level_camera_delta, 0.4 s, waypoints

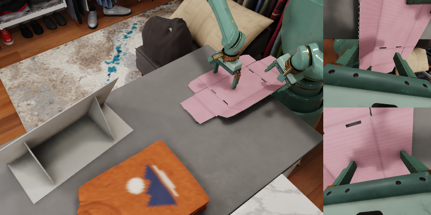R 272 908 890, 1 100 -1, -55 1 83, 109. L 459 856 830, -20 92 35, -47 -40 79, 87. Base. Camera 925, 0 78 62, 100 0 0

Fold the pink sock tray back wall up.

R501504500501500500501 L501494495516494511496 B500500500
